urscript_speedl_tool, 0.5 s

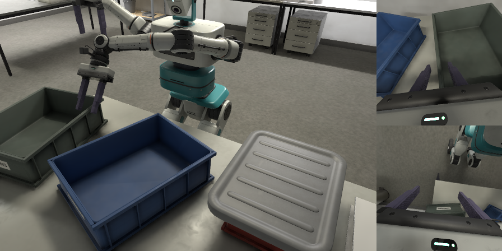R -425 349 1229, 0 100 0, 86 0 -52, 128. L -378 527 868, -22 74 -63, -94 1 34, 56. Camera 651, 0 57 82, 100 -1 0

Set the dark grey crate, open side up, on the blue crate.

speedl(in_tool([0.000, 0.000, 0.000, 0.00, 0.00, 0.00]), a=5) # right
rq_move(0) # right
speedl(in_tool([0.011, 0.003, 0.128, 0.00, 0.00, 0.00]), a=5) # left
rq_move(143) # left
